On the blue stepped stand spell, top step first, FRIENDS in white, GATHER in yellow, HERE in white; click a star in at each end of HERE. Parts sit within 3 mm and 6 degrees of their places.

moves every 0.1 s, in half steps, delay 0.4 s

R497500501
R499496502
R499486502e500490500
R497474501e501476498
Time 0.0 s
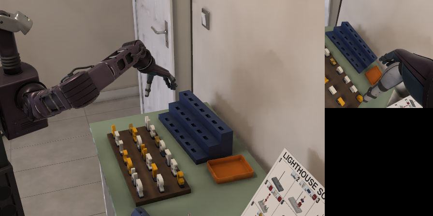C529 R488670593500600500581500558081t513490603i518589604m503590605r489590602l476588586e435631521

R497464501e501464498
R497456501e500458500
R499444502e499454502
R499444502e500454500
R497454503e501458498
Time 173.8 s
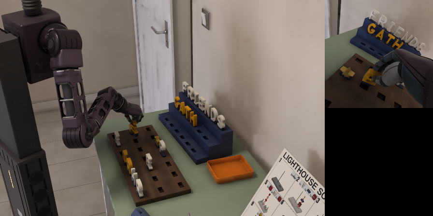C529 R458731647499598522595494532008t512528604i522548605m506550605r492533549l482534544e418695565

R560484490
R575494488500498500500
R583500489500496500500t505523491i496489496r500501499l500501500
R590502489
R594502488500498500500
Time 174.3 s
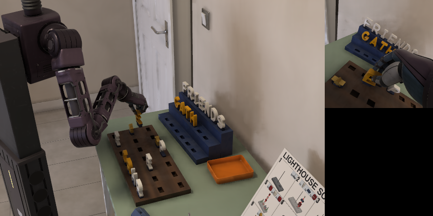C529 R464720646498598522595494532008t512528604i521548605m505550605r492534548l482535543e425694565

R593504485500498500500
R593502483500496500500t503522491i498486495m500491496r500501500
R591500483
R588500486501498498500
R583502489
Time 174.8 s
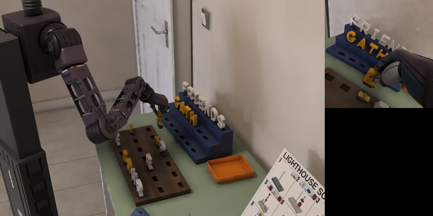C529 R488720642497598522594495535008t514529605i519550606m505549604r492535547l482535543e439689563

R577500495498498499500
R566498502498498499500
R558498510t501522491
R551502518
R540506519
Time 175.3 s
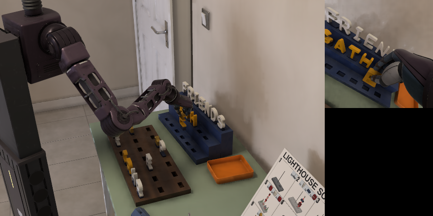C529 R512721638497598522593495537008t514529605i520550606m505549605r492536547l482535543e452683564

R525514514
R512520508
R505518504
R500512500
hold
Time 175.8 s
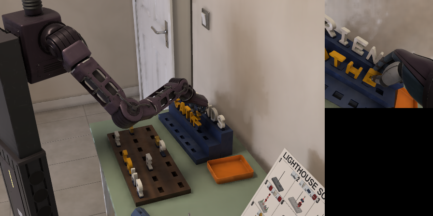C529 R525721641496598521592495538008t513529605i520549606m505550605r492536547l482535543e460680572

R497500501
hold
hold
hold
hold
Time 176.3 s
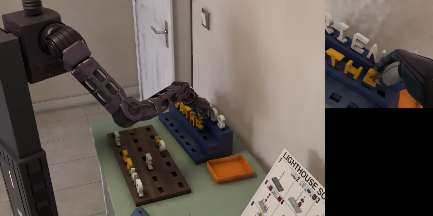C529 R527725642497598521592495538008t513529604i520549606m505550605r492536547l482535543e461681574

R496498501
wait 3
R498500499
R498504499502502501500
R498508499
R498508499
R500506500
R499504502
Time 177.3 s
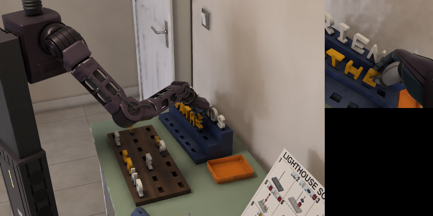C529 R527725642497598521592495538008t513529604i520549606m505550605r492536547l482535543e460681574

R499506502
R497506501
R497508501
R499510502
R499508502
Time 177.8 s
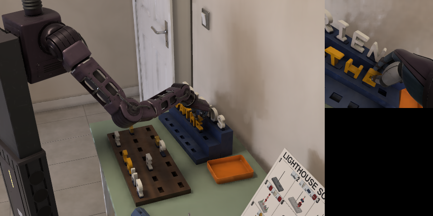C529 R527727641497598522593495537008t513529604i520549606m505550605r492536547l482535543e460681575

R497508501
hold
R497498501
R499498502
hold
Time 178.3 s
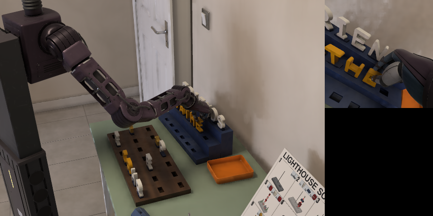C529 R527729642497598522593495537008t513529604i520549606m505550605r492536547l482535543e460682576

hold
hold
hold
Rt501517494i498489496m499493497
Rt500507498i499496499m500497499
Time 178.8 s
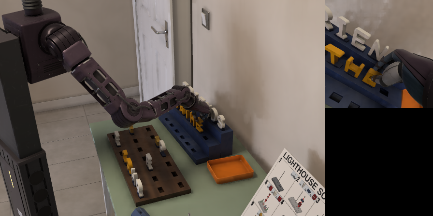C529 R527729642497598522593495537008t513529604i520549606m505550605r492536547l482535543e460682576

Rt500499500i500501500m500501500
Rt500497500i500503500m500503500
Rt500496500i500505500m500505500
Rt500492500i500511499m500510500r500498502l500500502
Ri500508499m500506500r500498505l500498504
Rt500496499i500504499r500499504l500499503
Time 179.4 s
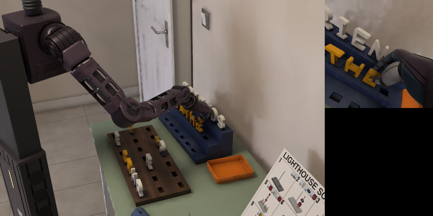C529 R527729642497598522593495537011t512527605i520550606m505551605r492536547l482535543e460682576

Rt500499500r500500503l501498504
Rt500501500r500500502
hold
Rr500500502l500500501
Rl500500502
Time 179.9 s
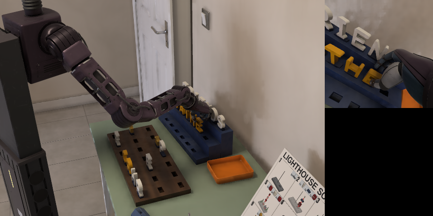C529 R527730642497598522593495537027t512520604i520559605m505559605r492534551l482534547e460682576

Rr500500502
hold
R497498501
R497488501r500500501
R496476499
R495462496
R489458494
R477464486
R464474476498502499500
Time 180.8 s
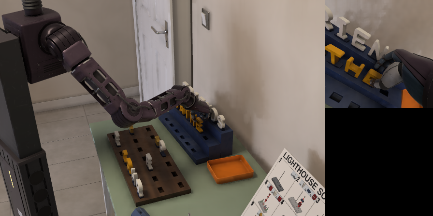C529 R527729642497598522593495537026t512520605i520559605m505559605r492534555l482533550e460682576

R448488467
R435498461
R427508454498500499500
R424512449496502499500
R420514447496502499500
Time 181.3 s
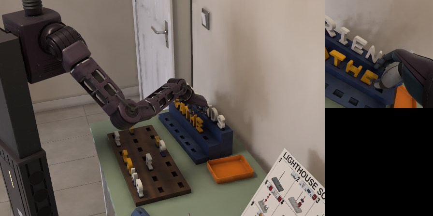C529 R523720638497598521593495536026t512520605i520559605m505559605r492534556l482533550e458680569

R419514445494502498500
R421514444494502500500
R421514444496502501500
R419516443496502499500
R419516445496502499500
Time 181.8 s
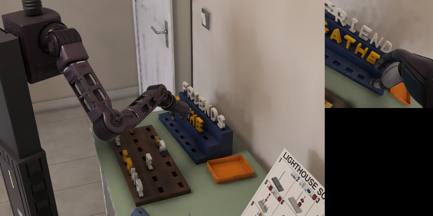C529 R504722626499598520594494535026t512520605i520559605m505559605r492534556l482533550e446680553

R416516446494502498500e420474456
R416516448
R420516449496502501500
R426514449496502501500
R435518454496502499500
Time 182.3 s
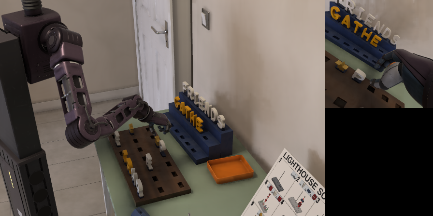C529 R483725610500599516594494533026t512520605i520559605m505559605r492534556l482533550e426676538

R441524460
R453532470498502499500
R467538479
R484540491
R496540499
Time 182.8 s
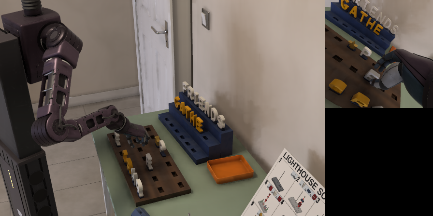C529 R463729597502599513595494532026t512520605i520559605m505559605r492534556l482533550e404667530

R501532503
R501522504
R499510504
hold
hold
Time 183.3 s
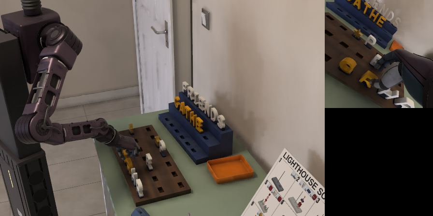C529 R456739591502599512595494531026t512520605i520559605m505559605r492534556l482533550e394667532

hold
R501500503
hold
R503500503
R503500503
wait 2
R501502504
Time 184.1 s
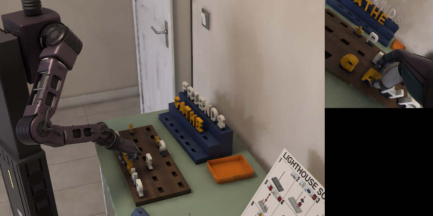C529 R456742591502599512595494531026t512520605i520559605m505559605r492534556l482533550e394669534

R500506506
hold
hold
hold
hold
Rt500506500i500496500m500495500
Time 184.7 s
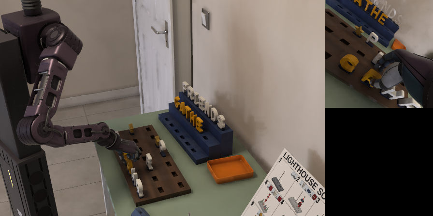C529 R456742592502599512595494531026t512520605i520559605m505559605r492534556l482533550e394670534

hold
Ri500496500m500495500
Rt500505500i500495500m500495500
Rt500505500m500495500
Rt500505500i500495500m500495500
Rt500501500i499495500m501500500
Rt500506498i499498499m500498499
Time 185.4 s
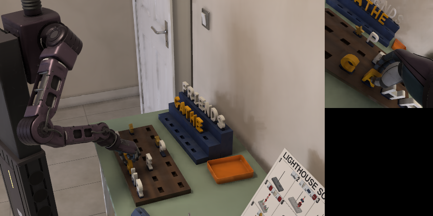C529 R456743592502599512595494531018t513525605i520556605m505555605r492534556l482533550e394670534

R501500503t501515495i499495498m500494497r500500498l500500498
Rt503523491i498493497m499490496
Rt503524490i498490496m499489495r500500497l501500498
Ri498489496m499488494l501500498
R501496503t503522491r500500498
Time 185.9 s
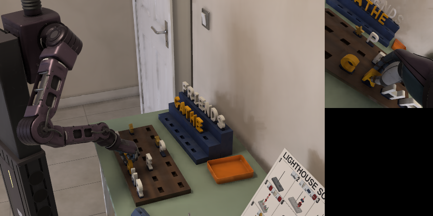C529 R456743592502599512595494531011t512527605i520550606m506551606r492534556l482533550e394670534

R501492503r500500498l500500498
R499482502r500500498l500500498e510488488
R499470502
R499456504m499489495r500500498l500500498
R499446504
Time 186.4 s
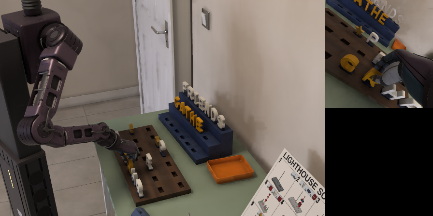C529 R456742592502599512595494531008t513530604i520551605m505551605r492534552l483533547e394670534

R499438504
R503436505r500501498l500501499
R512444510500498500500
R525454514
R541470522
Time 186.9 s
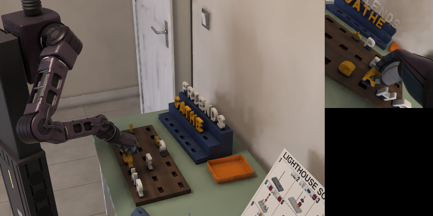C529 R456733592502599512595494531008t513530605i520551605m505550605r492534550l482533545e396665530

R555484530
R572492538498498499500t502522490r499501499l500501499
R581498542e601526519
R585500544500496500500
R585498544
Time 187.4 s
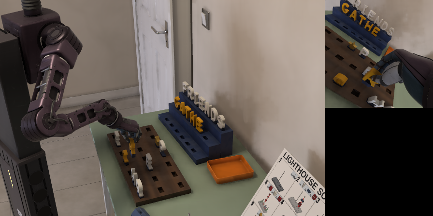C529 R461720594502599512595494532008t513530605i520551605m505550605r492535548l482534544e403661527

R584498546500498500500
R586500546500498500500
R588504547500496500500
R587506544
R588504547
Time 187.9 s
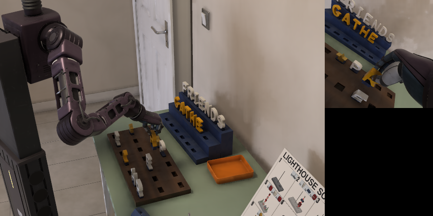C529 R482720604501599512594495534008t513530604i520551605m505550605r491535547l482535543e427668532

R587502549501498498500
R582500547t501521491r500501500
R575500543501498498500
R568500538
R559500531500498500500
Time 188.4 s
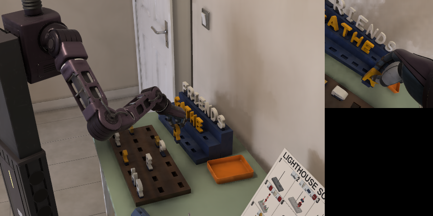C529 R505721616501599511593495536008t513530604i520551605m505550605r491535547l482535543e447673545

R552502527
R543504522
R531510516
R520516510501500498500
R508518507
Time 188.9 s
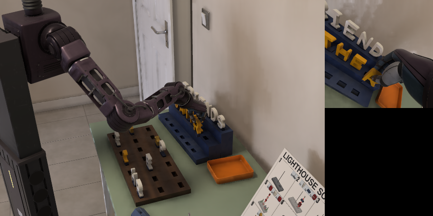C529 R525721626501599511593495538008t512530604i520551605m505551605r491536547l482535543e459675561

R501514503
R497508501
hold
hold
hold
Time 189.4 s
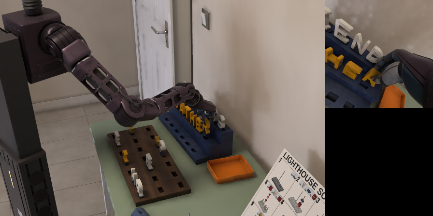C529 R532724630500599512592495538008t512530604i520551605m505551605r491536547l482535543e463676569

hold
hold
R496496501
hold
R496498499
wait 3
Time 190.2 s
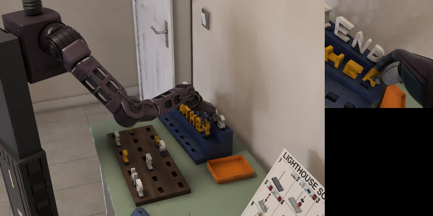C529 R532725630501599512592495538008t512530604i520551605m505551605r491536547l482535543e462676569

R498502499
R496506499500498500500
R496508501
R496508501
R497506501
R498506499
R498506499
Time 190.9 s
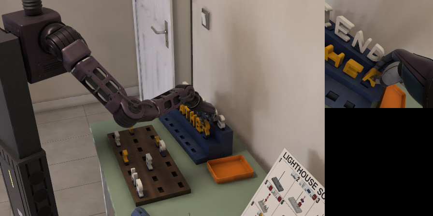C529 R532726629501599512592495538008t512530604i520551605m505551605r491536547l482535543e462677568

R497506501
R497508501
R497508501
R497510501
R497508501
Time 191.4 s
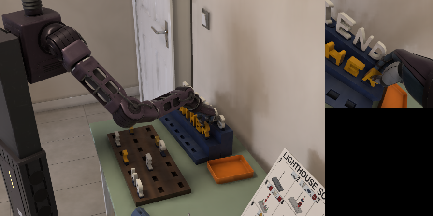C529 R532728629501599512592495539008t512530604i520551605m505551605r491536547l482535543e462677569

hold
R497498501
hold
hold
hold
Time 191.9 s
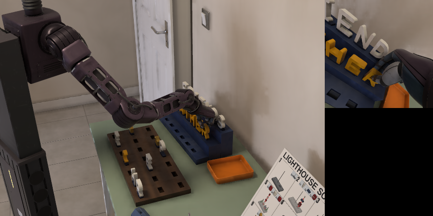C529 R532730629501599512592495539008t512530604i520551605m505551605r491536547l482535543e461678570

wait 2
R500500500t501512496i499494498m500493497
Rt500501500i500499500m500499500
Rt500498500i500502500m500502500
R497500501t500497500i500504500m500504500
Rt500492500i500508500m500508500r500500501l500500501
Rt500491500i500508500m500507500r500498503l501498502
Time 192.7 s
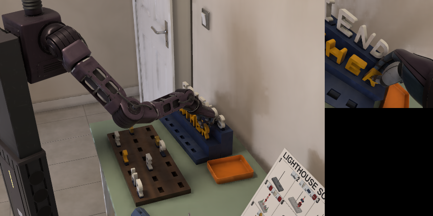C529 R532730629501599512592495539009t512530604i520551605m505551605r491536547l482535543e461678570

Rt501494500i500504500m500504500r500497504l501498504
Rr500499504l500499502
Ri500499500r500500503l500500502
Rr500500502l500500501
Rr500500502
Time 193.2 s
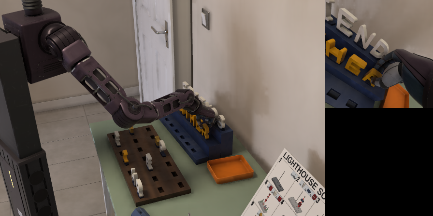C529 R532730629501599512592495539023t512522605i520558605m505558605r491536548l482535544e461678570

Rl500500501
Rr500500502l500500501
R498492499l500500501
R500482500l500500501
R496470499r500500501l500500501
R490458497l500500502
R480458490
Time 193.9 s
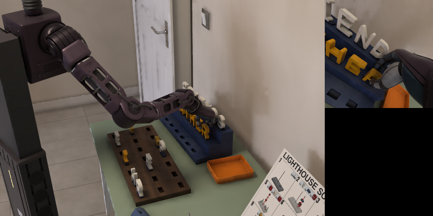C529 R532730629501599512592495539027t513520605i520559605m505559605r492534554l482533547e461678570

R469466480
R455482469498502499500
R444496457
R436506450498502499500
R427512445498502499500
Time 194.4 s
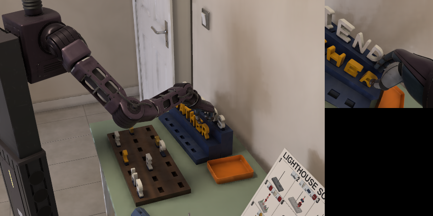C529 R530722628501599512592495539027t513520605i520559605m505559605r492534555l482533550e462676565

R421514444496502499500
R419514443496502501500
R419514443496504501500
R420516441496504499500
R423516440496502499500
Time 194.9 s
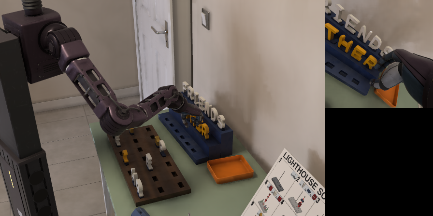C529 R515721617502599510593494537027t513520605i520559605m505559605r492534555l482533550e452673550

R421516439494502498500
R423516440494504498500
R423516440
R426516441496502501500e419468470
R428514444496502501500
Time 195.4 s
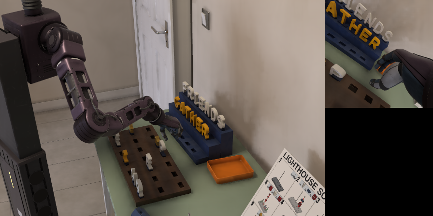C529 R495725601503600507594494535027t513520605i520559605m505559605r492534555l482533550e434668535

R432514451496504499500
R435518454
R445526462
R459534470497500501500
R473542481
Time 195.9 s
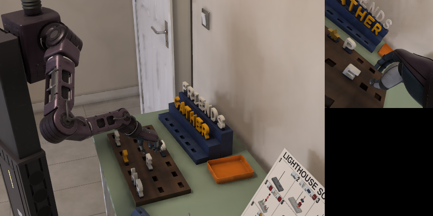C529 R475729585504600504594495533027t513520605i520559605m505559605r492534555l482533550e412662526

R488550492
R496550499
R499544502
R499534502
R499526502e504516508
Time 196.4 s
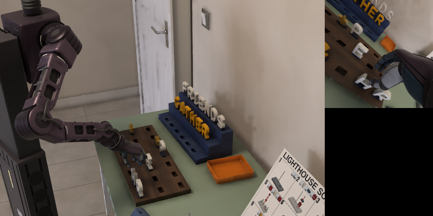C529 R462736575505600502595495532027t513520605i520559605m505559605r492534555l482533550e396659527

R499516502
hold
hold
R501500504
hold
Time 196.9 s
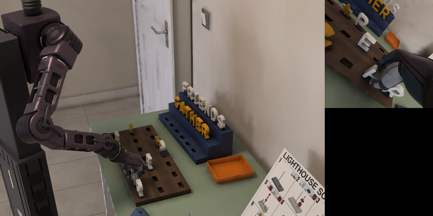C529 R461747574505600502595495532027t513520605i520559605m505559605r492534555l482533550e396666531

Rt500505500i500496500m500495500
hold
Rt500505500i500495500m500495500
Rt500505500i500495500m500495500
Rt500505500i500495500m500495500
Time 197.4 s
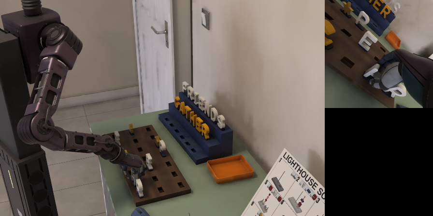C529 R462748575505600502595495532027t513520605i520559605m505559605r492534555l482533550e396666531

Rt500505500i500495500m500495500
Rt500501500i500495500m500494500
Rt500505499i500498500m500498499
Rt501514495i499495498m500495497r500500498l501500499
Rt502523491i498492496m500492495l501500498
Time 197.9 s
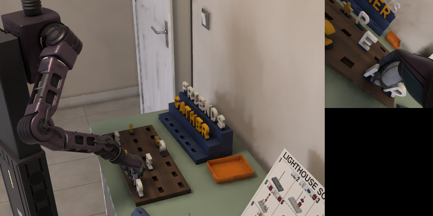C529 R462748575505600502595495532012t513527605i520551605m505551606r492534555l482533550e396666531

Rt502523490i498490496m500490495r500500497
Rt502522491i498489496m499488495l500500498
Rm499488494r500500498l500500498
Ri498488495r500500498l500500498
Rr500500498l500500498
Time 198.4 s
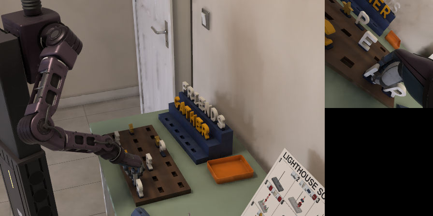C529 R462748575505600502595495532009t513529604i520550605m506550605r492534554l483533549e396666531

hold
Ri499489496r500500498l500501498
R503500503
hold
Rr500501498l500501498
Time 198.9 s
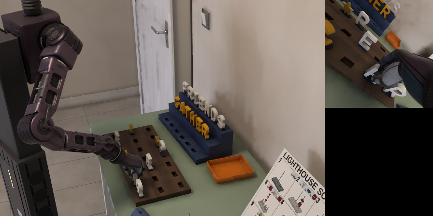C529 R462748575505600502595495532008t513529604i519550605m506549605r492534551l482533546e396666531

hold
hold
R499498502
R499494502
R501482503r500501499
R501472503
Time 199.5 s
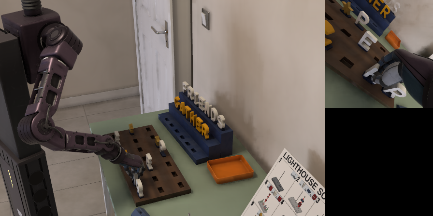C529 R462748575505600502595495532008t513529604i520550605m506549605r492535548l482535543e396667531

R501460503
R501448504
R501438504
R501438504
R503444511
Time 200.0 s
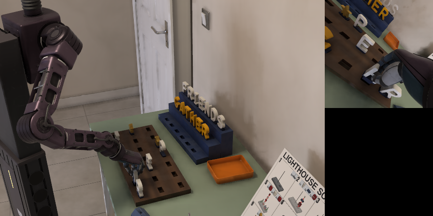C529 R462744575504600502595495532008t513529604i520550605m506549605r492535547l482535543e396665530

R508452521
R515466540
R520478557
R527488574500498500500
R530496583
